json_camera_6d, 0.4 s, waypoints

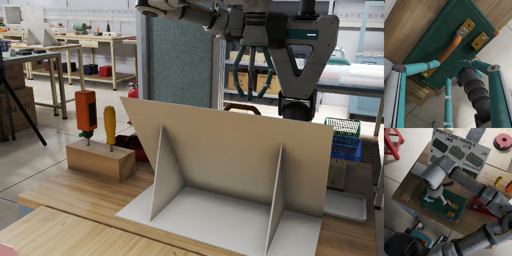R 176 -99 1061, -2 95 32, 22 -31 92, 45, tips 0 -29 200, 25 14 199, -26 15 199. Camera 1222, 1 -95 -32
{"arm": {"position": [0.176, -0.099, 1.061], "rotation": [-0.975, -0.085, 0.206, 0.222, -0.309, 0.925], "gripper": 0.045, "thumb": [0.000, -0.029, 0.200], "index": [0.025, 0.014, 0.199], "middle": [-0.026, 0.015, 0.199]}}

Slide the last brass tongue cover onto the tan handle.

{"arm": {"position": [0.144, -0.106, 1.087], "rotation": [-0.734, -0.225, 0.641, 0.679, -0.226, 0.698], "gripper": 0.045, "thumb": [0.000, -0.029, 0.200], "index": [0.025, 0.014, 0.199], "middle": [-0.025, 0.015, 0.199]}}
